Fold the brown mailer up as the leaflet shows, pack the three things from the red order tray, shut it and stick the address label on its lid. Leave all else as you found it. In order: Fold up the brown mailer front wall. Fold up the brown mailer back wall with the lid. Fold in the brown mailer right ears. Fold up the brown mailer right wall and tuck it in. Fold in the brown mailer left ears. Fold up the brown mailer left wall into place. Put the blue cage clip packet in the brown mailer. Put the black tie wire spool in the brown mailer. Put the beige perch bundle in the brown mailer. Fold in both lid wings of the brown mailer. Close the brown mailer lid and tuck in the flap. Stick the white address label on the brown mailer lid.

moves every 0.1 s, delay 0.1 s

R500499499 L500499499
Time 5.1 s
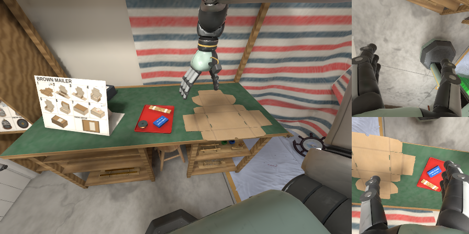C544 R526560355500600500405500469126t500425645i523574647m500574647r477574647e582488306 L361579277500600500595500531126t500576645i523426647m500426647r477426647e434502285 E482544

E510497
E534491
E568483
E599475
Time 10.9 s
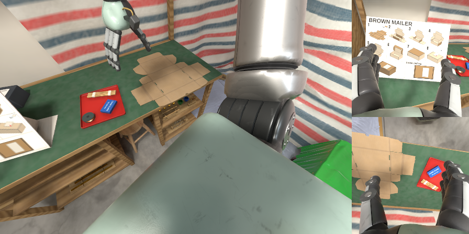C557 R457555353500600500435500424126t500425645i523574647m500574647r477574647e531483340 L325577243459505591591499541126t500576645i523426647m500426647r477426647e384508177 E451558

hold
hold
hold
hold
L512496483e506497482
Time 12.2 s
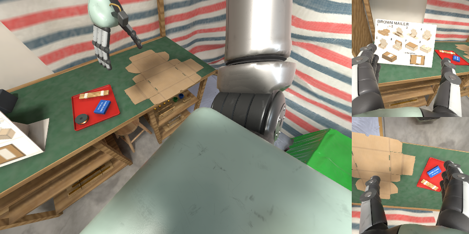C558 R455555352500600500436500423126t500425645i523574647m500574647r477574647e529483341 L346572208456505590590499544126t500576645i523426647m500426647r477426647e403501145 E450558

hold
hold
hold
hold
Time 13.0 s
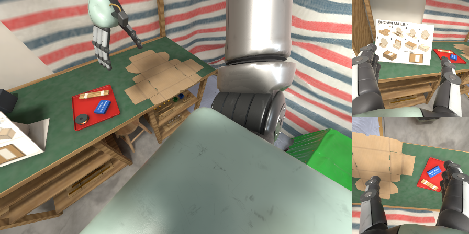C558 R455555352500600500436500423126t500425645i523574647m500574647r477574647e529483341 L348571206457505590590499543126t500576645i523426647m500426647r477426647e404500144 E450558

hold
hold
R502498500 L501498500
R502494500e499495500 L501494500e501496497
R501489500e499489500 L501488500e501490497
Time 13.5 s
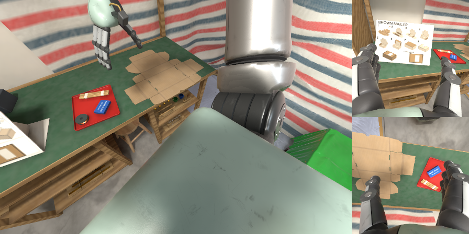C558 R455555352500600500436500423126t500425645i523574647m500574647r477574647e529483341 L348571206457505590590499543126t500576645i523426647m500426647r477426647e405500144 E450558

R501482500e498483500 L502481500e500483499
R502477500e498479499 L502476500e500478501
R502472500e498476498 L502471500e501474502
R502474500e498477498 L501473500e501475502
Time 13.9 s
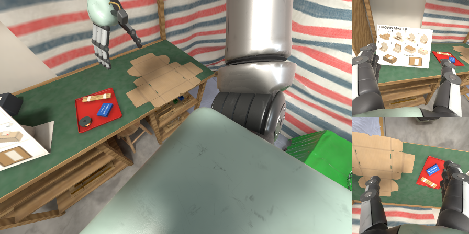C558 R455554352500600500436500423126t500425645i523574647m500574647r477574647e529483340 L348570206457505590590499543126t500576645i523426647m500426647r477426647e405499144 E450558

R501479500e498480500 L501478500e499480500
R501481500e498481501 L501480500e499482499
R501480500e499480500 L501479500e499481500
R502479500e499480500 L502478500e499480500
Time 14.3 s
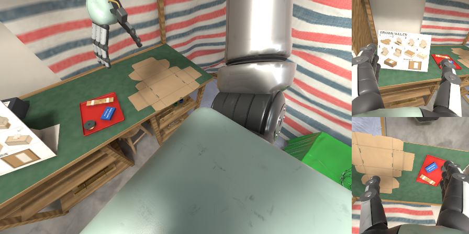C558 R455554352500600500436500423126t500425645i523574647m500574647r477574647e529483340 L348570206457505590590499543126t500576645i523426647m500426647r477426647e405499144 E450558

R502479500e499480500 L502479500e499480500
R502479500e498480500 L502478500e500480500
R501480500e498480500 L501479500e499481500
R501480500e498480500 L501479500e499481500
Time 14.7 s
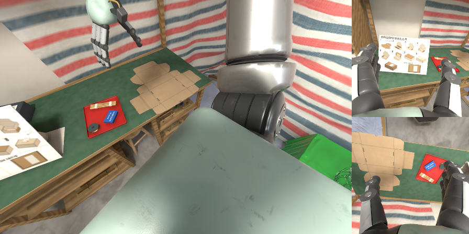C558 R455553352500600500436500423126t500425645i523574647m500574647r477574647e529483340 L348570206457505590590499543126t500576645i523426647m500426647r477426647e405499144 E450558

R502479500e499479500 L501478500e500480500
R502480500e499480501 L502479500e499481499
R502484500e499482503 L502483500e497484498
R502491501 L502490501
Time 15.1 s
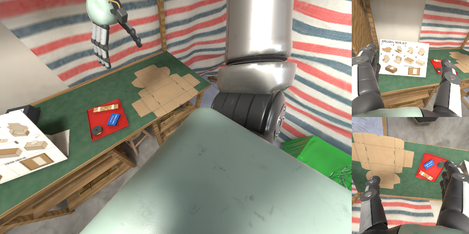C558 R455554352500600500436500423126t500425645i523574647m500574647r477574647e529483341 L348570206457505590590499543126t500576645i523426647m500426647r477426647e405500144 E450558

hold
R501499500
hold
hold
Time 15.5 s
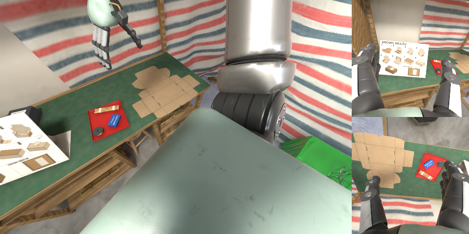C558 R455555352500600500436500423126t500425645i523574647m500574647r477574647e529483341 L348571206457505590590499543126t500576645i523426647m500426647r477426647e405500144 E450558

hold
L502499500
L501501499499499499500
L500504496498498497500
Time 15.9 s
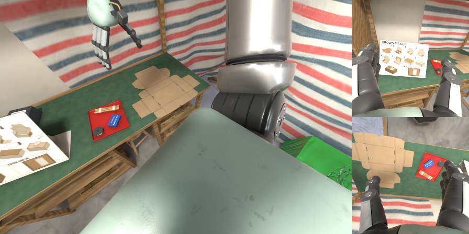C558 R455554352500600500436500423126t500425645i523574647m500574647r477574647e529483341 L348571206456506590590499544126t500576645i523426647m500426647r477426647e405500144 E450558

L500509493496498495500e496495508
L500513491495497493500
L499517488493495491500e493491518
L499520485491493489500e491490525
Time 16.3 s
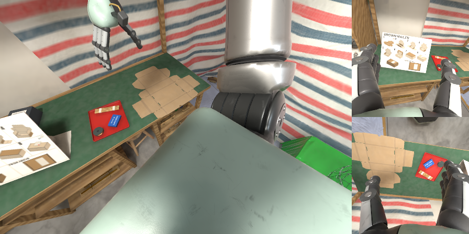C558 R455555352500600500436500423126t500425645i523574647m500574647r477574647e529483341 L347578202453517587587493549126t500576645i523426647m500426647r477426647e403498149 E450558

L499522482489492488500e491489529
L500524478488490487500e490491532
L500525474487489487500e488492537
R502499500 L501525471486488487500e487495542
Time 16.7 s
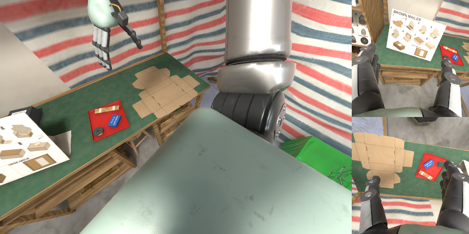C558 R455555352500600500436500423126t500425645i523574647m500574647r477574647e529483341 L346589192447541574577486562126t500576645i523426647m500426647r477426647e398494162 E450558

L501523470485487487500e486498546
L501521468483486488500e486501551
L501518467483486490500e486506554
L501515467482486491500e486513557
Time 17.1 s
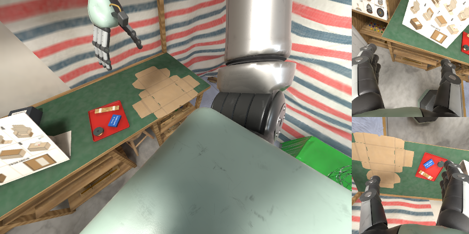C558 R455555352500600500436500423126t500425645i523574647m500574647r477574647e529483341 L346600177444566550560491579126t500576645i523426647m500426647r477426647e392495183 E450558

L500511469482487493500e488518559
L500508472482487495500e490523559
L499505475482488497500e492529560
L498502479483489498500e495535560
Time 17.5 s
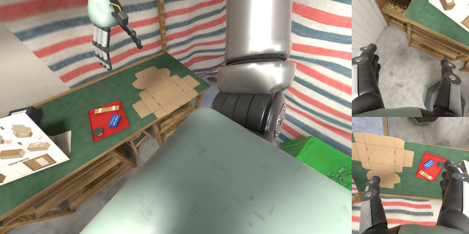C558 R455555352500600500436500423126t500425645i523574647m500574647r477574647e529483341 L345605164444580520544509589126t500576645i523426647m500426647r477426647e387504207 E450558

L497501484484491500500e499540557
L496500490485493502500e503543553
L496500495486495503500e507545550
L496500500488497503500e510545545
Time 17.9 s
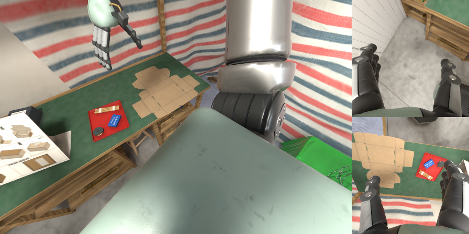C558 R455555352500600500436500423126t500425645i523574647m500574647r477574647e529483340 L343605158442581495534529589126t500576645i523426647m500426647r477426647e388521229 E450558

L496501504489498503500e513545541
L496502507491499504500e515544536
L496504510492501504500e518543532
L498505512494501503500e518539527
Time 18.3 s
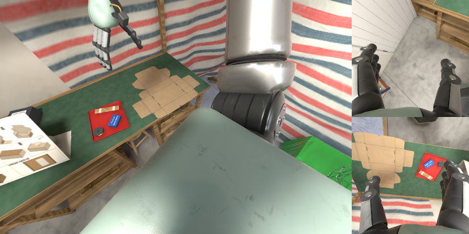C558 R455556352500600500436500423126t500425645i523574647m500574647r477574647e529484341 L341607161438577484531543585126t500576645i523426647m500426647r477426647e394541244 E450558

L499505513496502503500e518535522
Re498500500 L500506513497502503500e518531518
L500506511497502502500e517526515
L501507510498502501500
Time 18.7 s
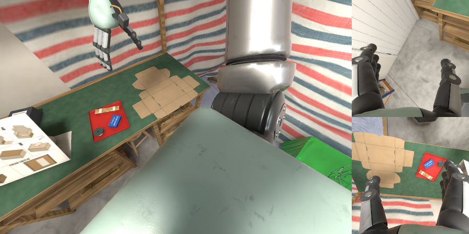C558 R455555352500600500436500423126t500425645i523574647m500574647r477574647e529483341 L340609167435574481532549581126t500576645i523426647m500426647r477426647e401553252 E450558

L500502508499502502500e511515508
L501503505
hold
hold
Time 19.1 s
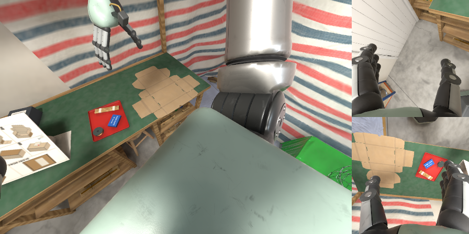C558 R455555352500600500436500423126t500425645i523574647m500574647r477574647e529483340 L340610169434572481532550580126t500576645i523426647m500426647r477426647e403557254 E450558

hold
hold
hold
L501500499
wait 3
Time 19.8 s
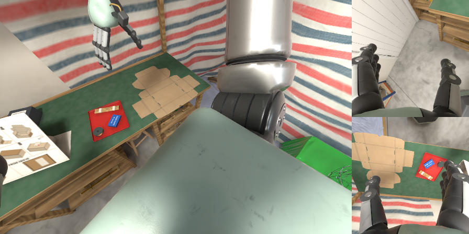C558 R455555352500600500436500423126t500425645i523574647m500574647r477574647e529483341 L340611169434572481532550580126t500576645i523426647m500426647r477426647e404558254 E450558

L501499498
L500497497499500500500e502506500
L499495494498499501500
L499492491498497502500e502511500
L499489488498496503500e502514499
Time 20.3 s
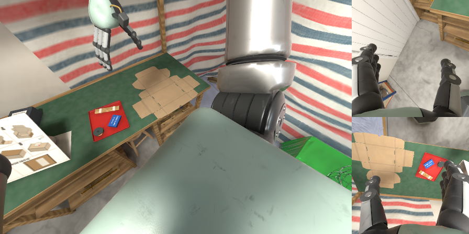C558 R455556352500600500436500423126t500425645i523574647m500574647r477574647e529484341 L339610167433572479531552580126t500576645i523426647m500426647r477426647e404561254 E450558

L498486486497496503500e502517498
L496482484495496504500e503520497
L496480484494496505500e505525497
L495476486494495506500e506527496
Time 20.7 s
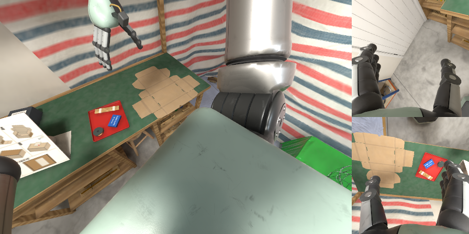C558 R455555352500600500436500423126t500425645i523574647m500574647r477574647e529483341 L338603161431567471523558578126t500576645i523426647m500426647r477426647e404568252 E450558

L494472488494495507500e507530494
L493471492494496508500e509533492
L492468496493497509500e511535490
L492469502493499510500e513537489
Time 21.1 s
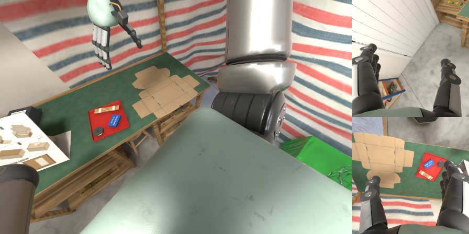C558 R455555352500600500436500423126t500425645i523574647m500574647r477574647e529483340 L335592157428558462513566574126t500576645i523426647m500426647r477426647e406578250 E450558

L491468509494500510500e515538487
L490469518494501510500e518539485
L491473526494503510500e521540483
L492479535495506510500e523541481
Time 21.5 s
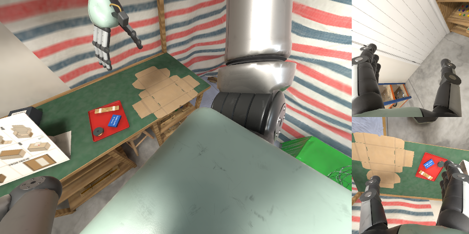C558 R455555352500600500436500423126t500425645i523574647m500574647r477574647e529483341 L330577163420541456502574567126t500576645i523426647m500426647r477426647e414597243 E450558

L493483545496508510500e526540478
L495491553497510509500e529539476
L499499560498512507500e531537474
L504509565499513505500e533535472
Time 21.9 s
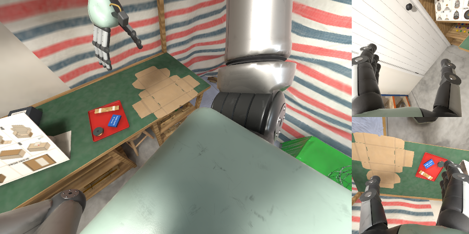C558 R455555352500600500436500423126t500425645i523574647m500574647r477574647e529483340 L327571183411528464500578563126t500576645i523426647m500426647r477426647e426613233 E450558

L510518570500515503500e535533469
L517527573502516501500e536529468
L523532575505517499500e536524469
L527533578508518498500e532519471
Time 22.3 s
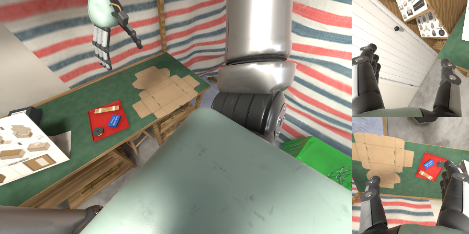C558 R455555352500600500436500423126t500425645i523574647m500574647r477574647e529483341 L332581215404525485511577563126t500576645i523426647m500426647r477426647e441625221 E450558

L531531583511519498500e526515473
L537531589513520496500e522512476
L543531587514520494500e518508478
L550532581514519492500e516507479
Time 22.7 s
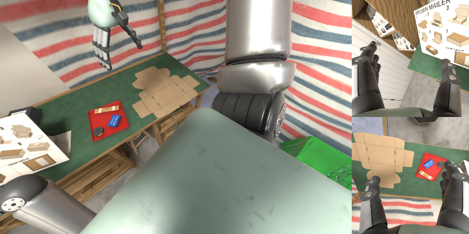C558 R455555352500600500436500423126t500425645i523574647m500574647r477574647e529483340 L346595253406530516532565569126t500576645i523426647m500426647r477426647e452631211 E450558

L558536574514518489500e516506479
L565538567513517487500e515505480
L568537557511516486500e513504480
L571538549509515485500e513503481
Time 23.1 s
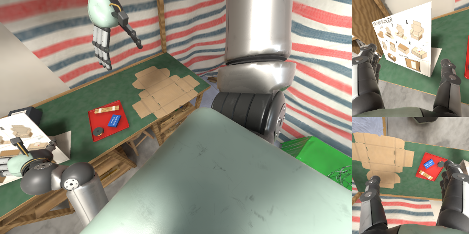C558 R455555352500600500436500423126t500425645i523574647m500574647r477574647e529483340 L372611285419538545558544568126t500576645i523426647m500426647r477426647e460633203 E450558

L570535540508513484500e512501483
L568532531506511485500e510501484
L564529524505509486500e508501486
L558525519504508487500e506501488
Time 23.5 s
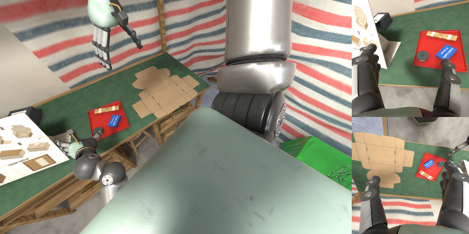C558 R455555352500600500436500423126t500425645i523574647m500574647r477574647e528483340 L403627303438549562577522560126t500576645i523426647m500426647r477426647e466633196 E450558

L552520514503507488500e505500490
L544517509502506489500e504500491
L536513506501505491500e503500493
L528510504501504493500
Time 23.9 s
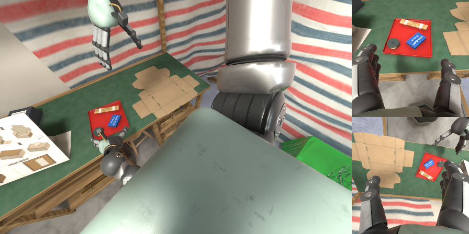C558 R455555352500600500436500423126t500425645i523574647m500574647r477574647e528483340 L424636309453556569584505554126t500576645i523426647m500426647r477426647e468633192 E450558

L519506502501502496500e501500496
L511503500500501498500
L504500499500501499500
hold
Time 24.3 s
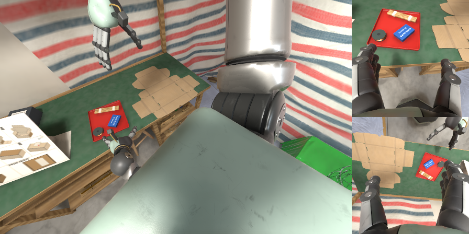C558 R455555352500600500436500423126t500425645i523574647m500574647r477574647e528483341 L432639310458558570586501551126t500576645i523426647m500426647r477426647e469633191 E450558

hold
L500499499
hold
hold
B501497499
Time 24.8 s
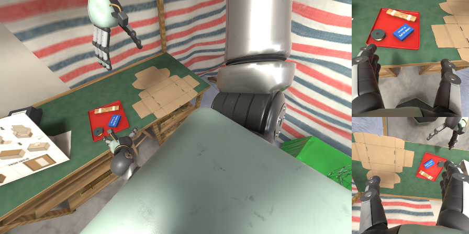C558 R455555352500600500436500423126t500425645i523574647m500574647r477574647e528483340 L432639310458558570586500551126t500576645i523426647m500426647r477426647e469633191 E450558

B504490496
B507479492
B511468488
B514458484
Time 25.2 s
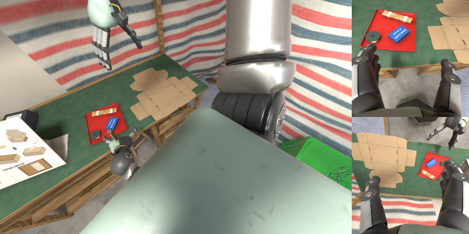C558 R455555352500600500436501423126t500425645i523574647m500574647r477574647e529483342 L432639311459557571586500551126t500576645i523426647m500426647r477426647e470633193 E450558

B517451481
B519445479
B520440477
B520438476
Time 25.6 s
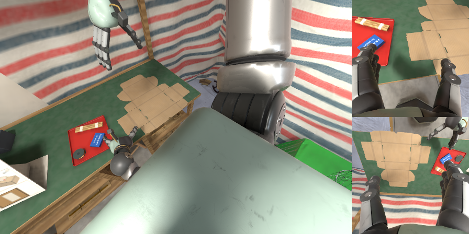C558 R455555352500600500436500423126t500425645i523574647m500574647r477574647e529483341 L432639310459558570586500551126t500576645i523426647m500426647r477426647e469633192 E450558

B520438476
B520439477
B519443479
B517450481
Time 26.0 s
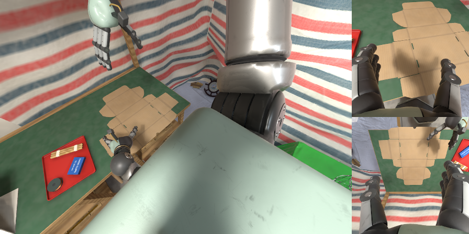C558 R455555352500600500436500423126t500425645i523574647m500574647r477574647e528483340 L432639310458558570586500551126t500576645i523426647m500426647r477426647e469633191 E450558

B514459484
B511469488
B507479492
B503490496
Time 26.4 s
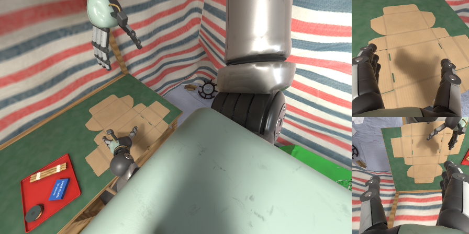C558 R454555351500600500436500423126t500425645i523574647m500574647r477574647e528483339 L431639309458558570586500551126t500576645i523426647m500426647r477426647e468633190 E450558

hold
hold
hold
hold
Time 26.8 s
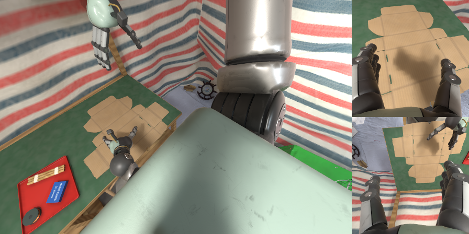C558 R455555352500600500436500423126t500425645i523574647m500574647r477574647e528483341 L432639310458557570586500551126t500576645i523426647m500426647r477426647e469633192 E450558

hold
hold
hold
hold
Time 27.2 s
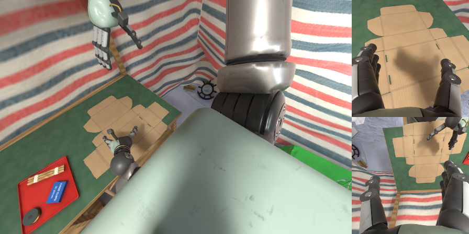C558 R455555352500600500436500423126t500425645i523574647m500574647r477574647e528483340 L432639310458558570586500551126t500576645i523426647m500426647r477426647e469633191 E450558

R500499498 E504499
E523495
E554489
E587483
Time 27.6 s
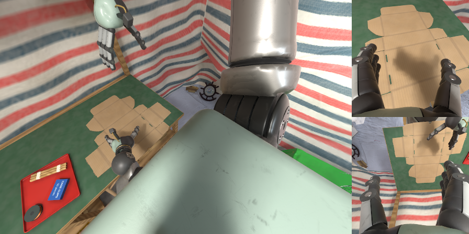C557 R465556355500600500430500429126t500425645i523574647m500574647r477574647e537484338 L439639316465558574590500543126t500576645i523426647m500426647r477426647e465634194 E455557

E610478
E616477
E604479
E575485
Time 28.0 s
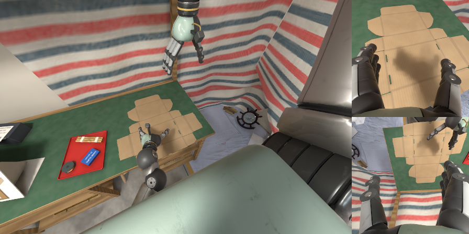C552 R524557357500600500405500468126t500425645i523574647m500574647r477574647e581485309 L483641334502558582600500498126t500576645i523426647m500426647r477426647e452635213 E482552

hold
hold
hold
hold
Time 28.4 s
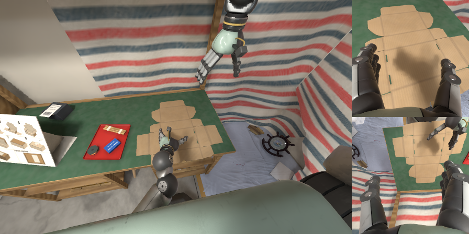C550 R542558352500600500402500482126t500425645i523574647m500574647r477574647e591486296 L498641335513558581599500484126t500576645i523426647m500426647r477426647e450636220 E490550

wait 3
Ri500502499r500502499
Ri500510496r500510496
Ri500517491r500517491
Ri500515492r500515492
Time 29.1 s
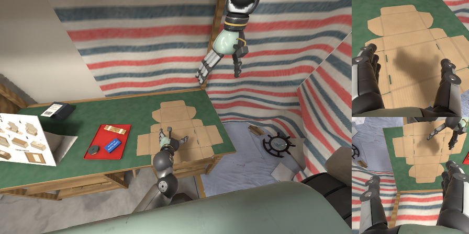C550 R542558352500600500402500482126t500425645i523582643m500574647r477582643e591486296 L498641335513558581599500483126t500576645i523426647m500426647r477426647e450636220 E490550

Ri500516490r500516490
Ri500515489r500515489
hold
hold
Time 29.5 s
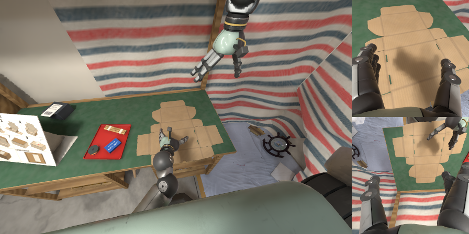C550 R542558352500600500402500482126t500424645i523600632m500574647r477600632e591486296 L498641335513558581599500483126t500576645i523426647m500426647r477426647e450636220 E490550

Ri500504497r500504497
R499508504501500500500t500504500i500503497m500497500r500503497e499501502 L500501500t500496500i500504500m500504500r500504500
R499525514503500500500t500507500i500502498m500493500r500502498e500505506 L502504501501500501500t500493500i500507500m500507500r500507500
R499537521504500501500t500510500m500491500 L502507502502501502500t500490500i500510500m500510500r500510500
R498540523504500501500t500510500m500490500 L502507503502501502500t500490500i500510500m500510500r500510500
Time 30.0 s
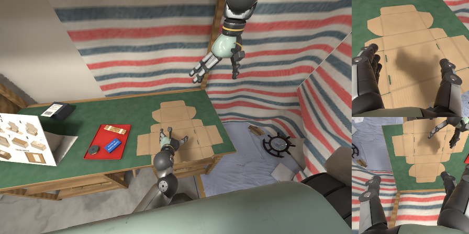C550 R542565357500600502402500482121t500429645i523602629m500568647r477602629e592489299 L499643336513557581599501483121t500570645i523432647m500432647r477432647e449636220 E490550

R498540524505500501500t500509500m500490500 L502507503501500502500t500491500i500510500m500510500r500510500
R499540523505501501500t500508500m500489500 L502507503501500502500t500492500i500509500m500509500r500509500
R500540522505501501500t500506499m500489499 L502507502502501502500t500494500i500504500m500504500r500504500
R500540523505500501500t500506499m500489499 L501507502t500497500i500499500m500499500r500499500
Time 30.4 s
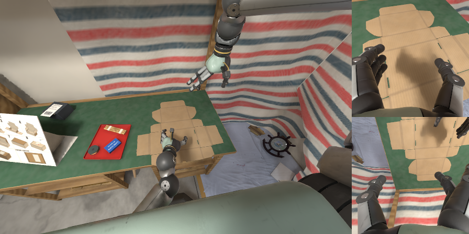C550 R542583367499600508401500483098t500440646i523603629m500555647r477603629e592498308 L500646337512556582598505483099t500560646i523444647m500444647r477444647e449636220 E490550

R499539524505500501500t500506500m500489499e502531522 L501507503501500501500t500496501i500504500m500504500r500504500
R499539523505500501500t500507500m500489495e503536522 L502507503501500502500t500503500i500501500m500501500r500501500
R500540523505500501500t500508500m500489490e503538521 L503507502502501502500t500500499i500502500m500502500r500502500
R499539523505500501500t500509499m500489486 L502507502502501502500t500499499
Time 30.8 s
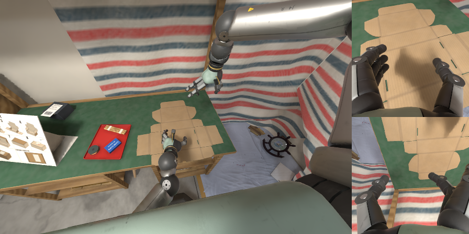C550 R542601378497599514402500483077t500446645i523603629m500541644r477603629e593512316 L501649339511555583598508482096t500559646i523445647m500445647r477445647e448636221 E490550

R498538522505500501500t500509496m500491489e496532516 L502507502501501502500t500485500i500507500m500507500r500507500
R497538523505500500500t500509493m500497494 L502507502501501502500t500499500i500501500m500501500r500501500
R497538523505500500500t500509491m500498498 L502507502502500502500t500497500i500501500m500501500r500501500
R498539522505500501500t500510488 L503506503502500501500t500504499i500497500m500497500r500497500
